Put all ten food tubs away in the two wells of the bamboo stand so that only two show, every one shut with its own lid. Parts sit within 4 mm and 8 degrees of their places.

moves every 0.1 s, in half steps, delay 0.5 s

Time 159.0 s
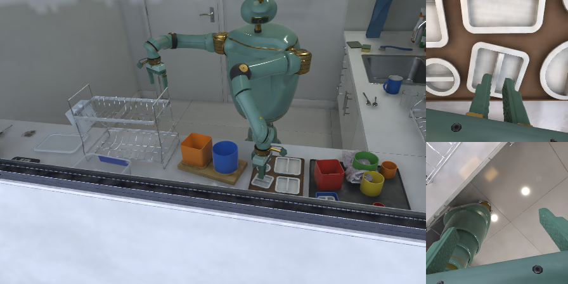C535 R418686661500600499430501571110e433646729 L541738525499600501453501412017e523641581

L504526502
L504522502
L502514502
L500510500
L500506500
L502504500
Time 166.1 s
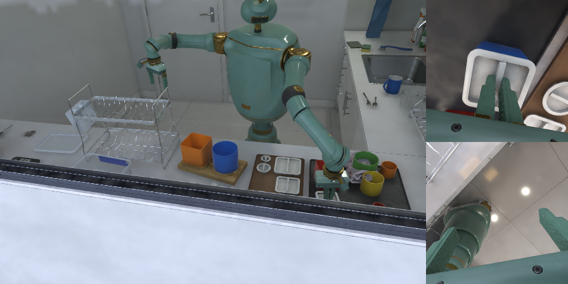C535 R418686661500600499430501571110e433646729 L598730477501600501400501507007e572652541

L500510498
L500506498
L500496498
L500488500
L500480500
L498476502
L500480502
L500486500
L500490500
L500492500
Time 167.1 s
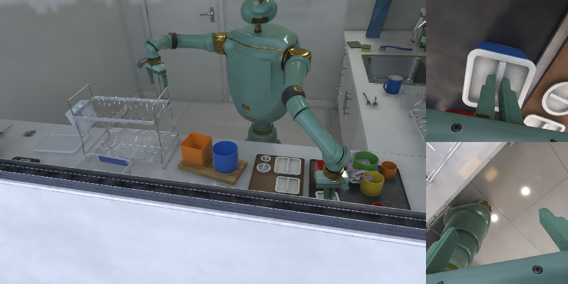C535 R418685660500600499430501571110e433646729 L597730476501600501400501507007e571651541

hold
L502498502
hold
hold
hold
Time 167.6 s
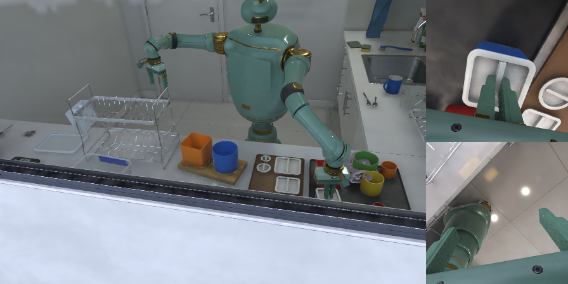C535 R418685660500600499430501571110e433646729 L597726476501600501400501507007e570648541

L502480506
L502458510500498500500
L504436516
L508424522500498500500
L512430534
L516448546502498500500e472448520
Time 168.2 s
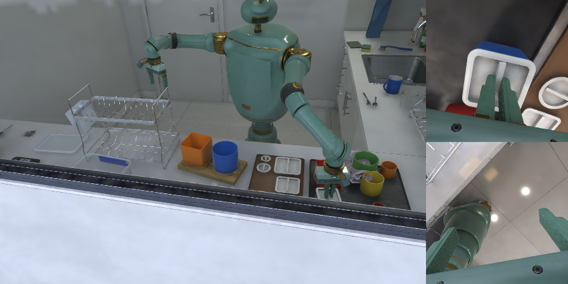C535 R418685660500600499430501571110e433646729 L597724477501600501400501507007e569647541

L520470562502496500500
L524490576502496500500
L528498582500496500500
L530500584500496500500
L528500580502496500500
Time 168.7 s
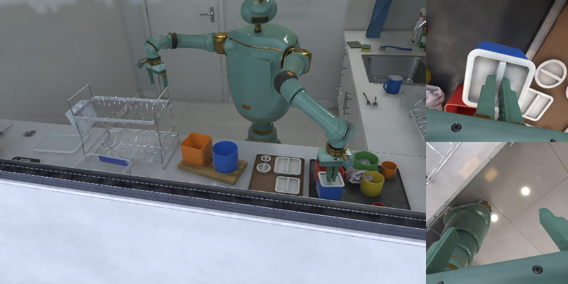C535 R418685660500600499430501571110e433646729 L599708483501600501400501506007e564636544

L524498572502496500500
L522498560
L518500548502498498500e496490506
L514502536e498492504
L508500524500498500500e498498502
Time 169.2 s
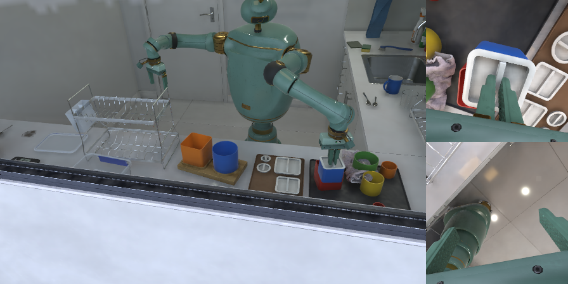C535 R418686660500600499430501571110e433646729 L606706504501600500400500502007e555628550

L504498512
hold
hold
hold
hold
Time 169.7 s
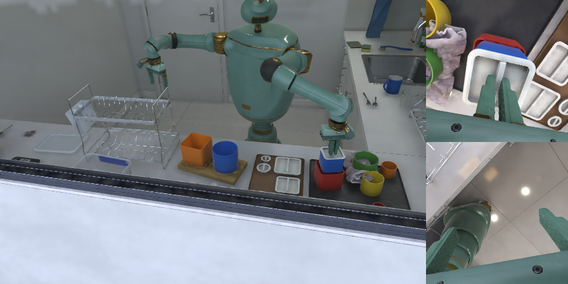C535 R418685660500600499430501571110e433646729 L611706518501600501400501499007e551626552

L502500502
L502504502
L500508502
L500512500
L500512502
L500510502
L500508502
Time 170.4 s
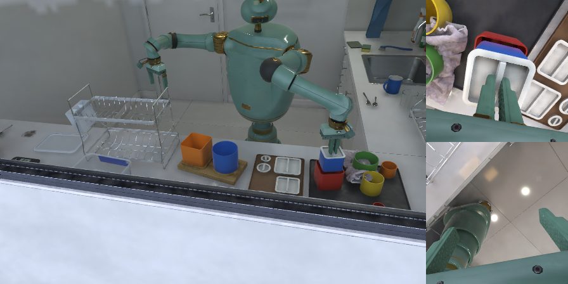C535 R418685660500600499430501571110e433646729 L611706518501600501400501499007e551626553

L500506500502502500500
L500504502
hold
hold
hold
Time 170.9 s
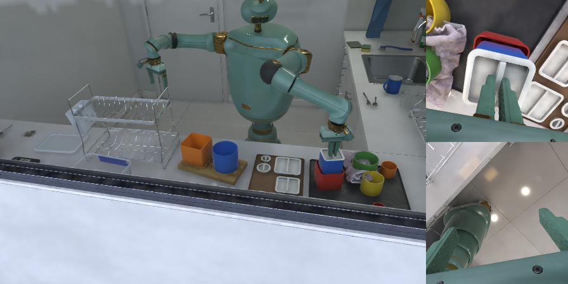C535 R418685660500600499430501571110e433646729 L611710518501600501400501499007e551628552

hold
L500512502
L502526502
L502536500
L500542498498498500500
L500538502
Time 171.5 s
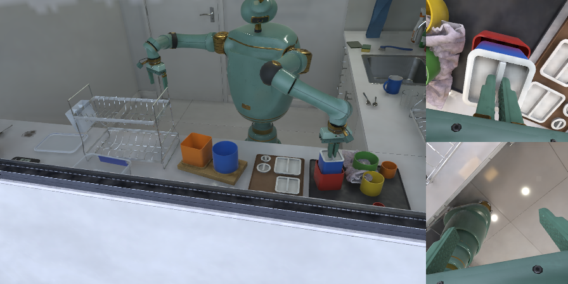C535 R418685660500600499430501571110e433646729 L611711519501600502400501500007e551629552

L500530502
L500520502
L500512500
L500504500
hold
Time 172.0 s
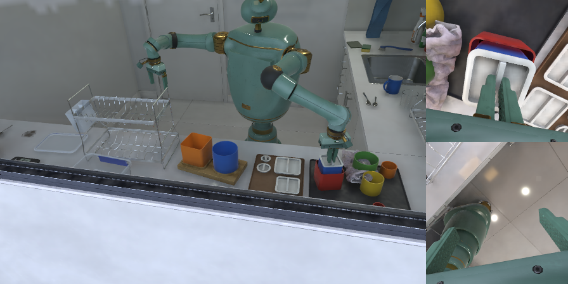C535 R418685660500600499430501571110e433646729 L611719518501600502400501499007e552634550

hold
hold
hold
L502502500
L502506500
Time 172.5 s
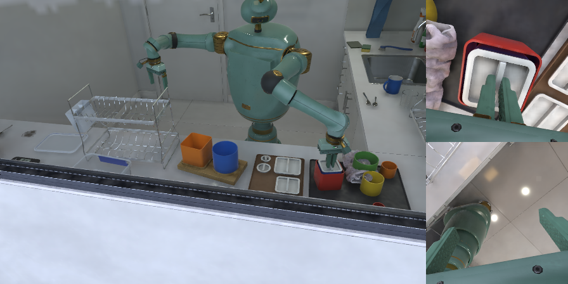C535 R418685660500600499430501571110e433646729 L611724519501600501400501499007e552638550

L502512500
L500516498500502498500
L500514498
L500512500500500500500
L500508502
L502506502
hold
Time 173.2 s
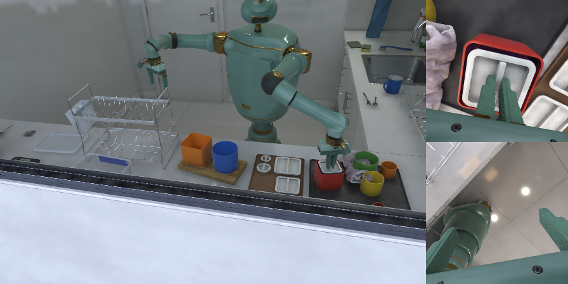C535 R418685660500600499430501571110e433646729 L611727518501600501400501499007e552640549

L500500500
hold
hold
L500500502
hold
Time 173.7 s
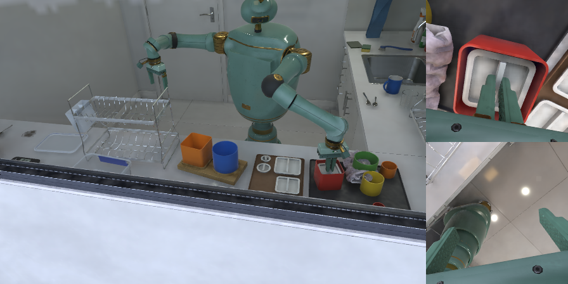C535 R418685660500600499430501571110e433646729 L611730518502600501400502500007e553641549

hold
L500502500500500500515
L500502500500500500509
hold
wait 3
L500492502
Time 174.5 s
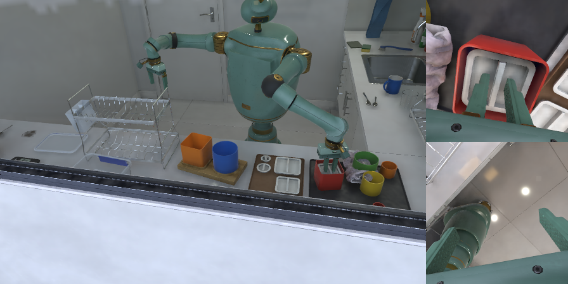C535 R418686661500600499430501571110e433646729 L611730518502600501400502500022e553642549

L500482502
L502474500
L502470500
L500474500
L500478500
L500484500
L500490500
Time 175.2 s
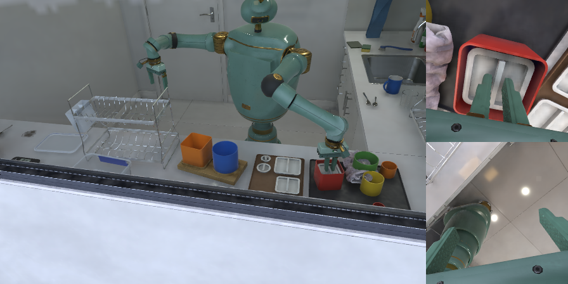C535 R418685660500600499430501571110e433646729 L611728518502600501400502500016e552640549

hold
hold
hold
L480496500500504500504
L458494498500508500500
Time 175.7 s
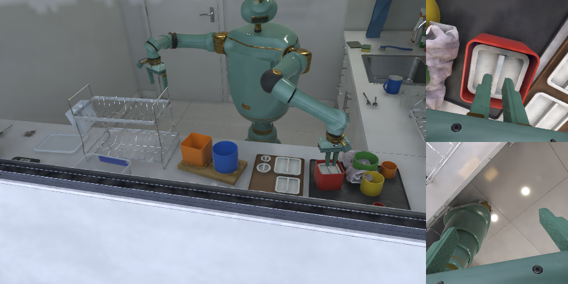C535 R418685661500600499430501571110e433646729 L611722518502600501400502500016e552636550

L434494496500512500497
L418492494500516502500
L412490494500518502500e456482540
L412494494502518502500
L416512494500514500500
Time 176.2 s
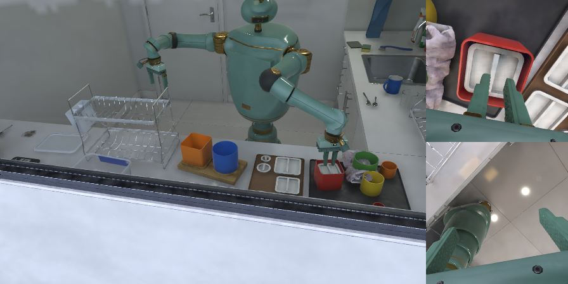C535 R418685660500600499430501571110e433646729 L606721518502600501400502502020e548636552

L424534494500512500500
L436554498500508502500
L448560496500506502500
L458554498500506500500
L468544498500504500500
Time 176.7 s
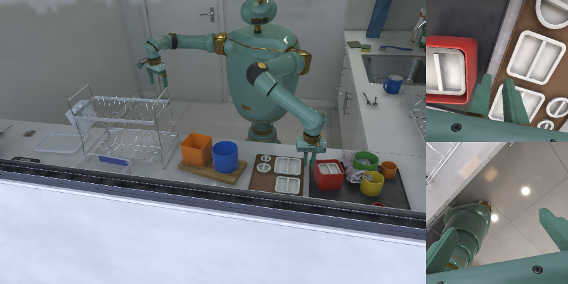C535 R418686660500600499430501571110e433646729 L585720516501600501401501517017e539633561

L478530500
L486520500498502502500
hold
hold
L500498500500500500500
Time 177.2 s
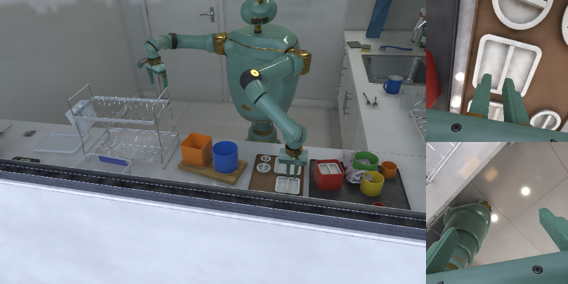C535 R418685660500600499430501571110e433646729 L570734515502600502403501523017e532642566

hold
hold
L502500502
hold
hold
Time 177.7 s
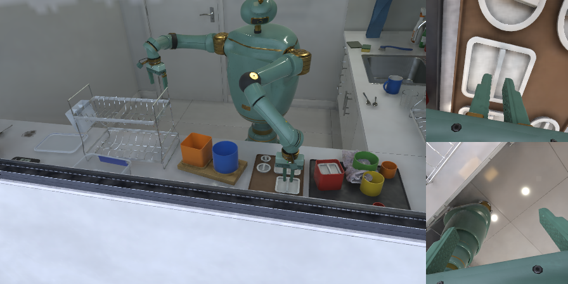C535 R418685661500600499430501571110e433646729 L567738515501600501403501525017e532645567

L500506500
L502516500
L502526500
L502530502
L502524502
L500514502
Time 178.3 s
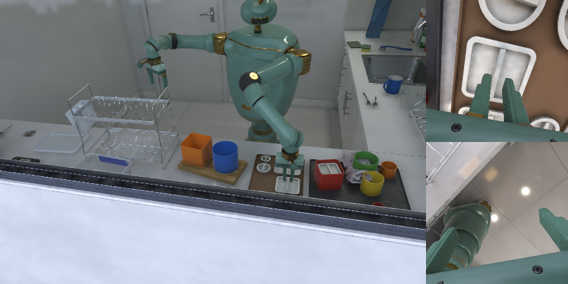C535 R418685661500600499430501571110e433646729 L567738515501600501403501525017e532645567

L500510502
L500508500
hold
L500502502
L502502502
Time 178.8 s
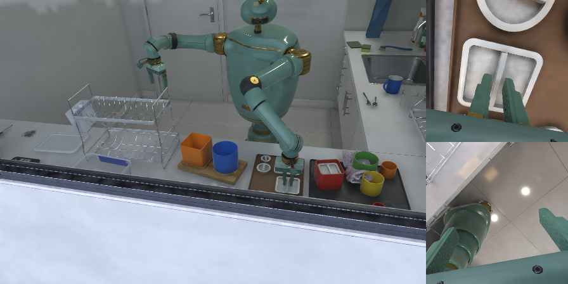C535 R418685660500600499430501571110e433646729 L567744515501600501403501525017e532649566

hold
hold
hold
L500498500500500500483
hold
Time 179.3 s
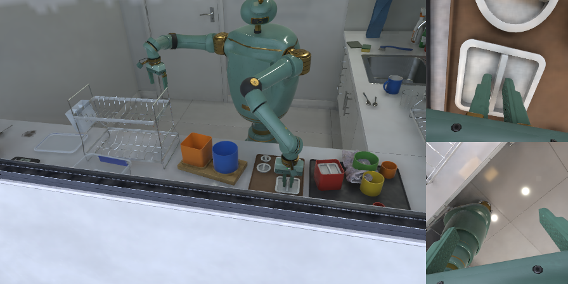C535 R418685660500600499430501571110e433646729 L567746515501600501403501525017e532651566

hold
hold
hold
hold
L502478502500498500500
L504452500
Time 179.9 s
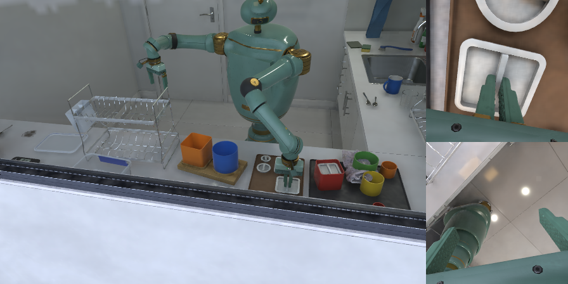C535 R418685660500600499430501571110e433646729 L567746515501600501403501525007e533651566

L504424500500496500500e496444506
L508408498500494500500e498432506
L514408502502494500500
L526420504502494500500
L554452504500490500500
L584488506500488500500
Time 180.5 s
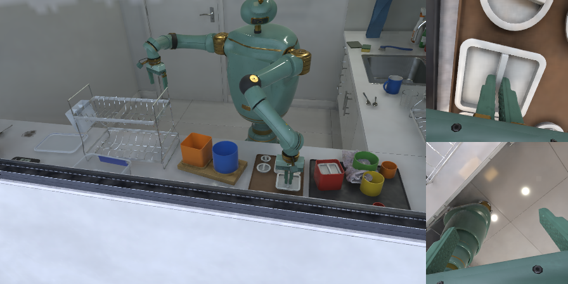C535 R418686660500600499430501571110e433646729 L568739515501600501403501523007e532648567

L600502508502486500500
L602502508500486498500
L594500506500488498500
L590498508500488500500
L574498506500488500500
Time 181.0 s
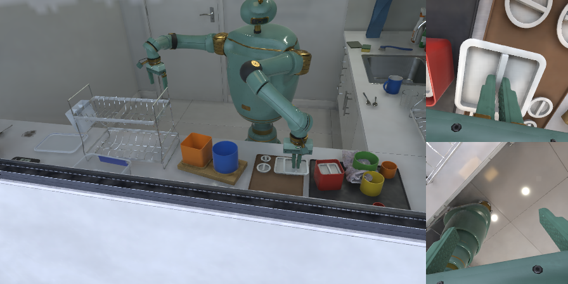C535 R418686661500600499430501571110e433646729 L577720516501600501401500516007e533633567

L560498504500492498500
L542498504500494498500
L528498502
hold
L504500500
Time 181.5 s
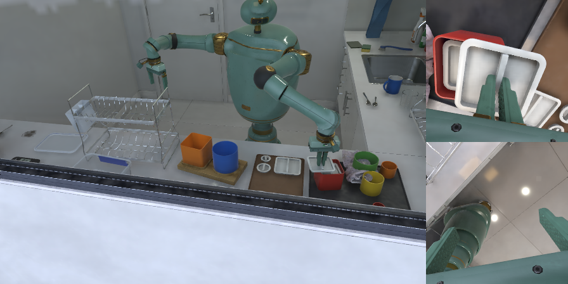C535 R418685661500600499430501571110e433646729 L603721518500600502400500504007e546634554

hold
hold
hold
L500502502
L498508502
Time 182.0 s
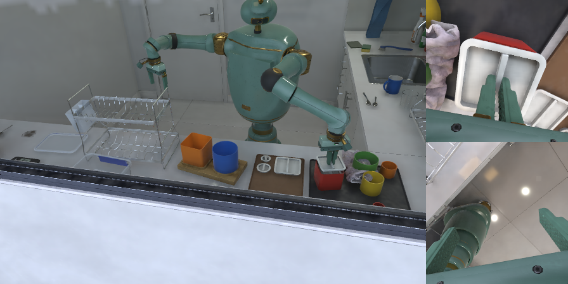C535 R418685660500600499430501571110e433646729 L611721519501600502400501500007e552635550

L498512500
L498512500498500502500
L500512502
L502510502
L502508500
L500506500
L500506500
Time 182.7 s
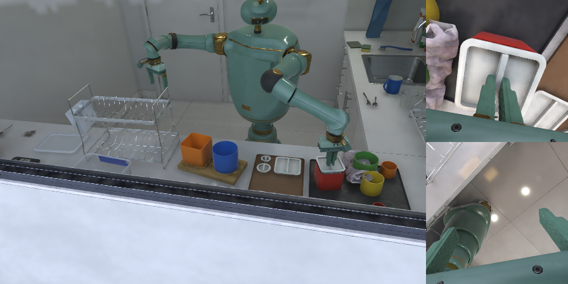C535 R418685660500600499430501571110e433646729 L611722519501600502400501500007e552637550

hold
L500504502
Le504496500
hold
L500504500
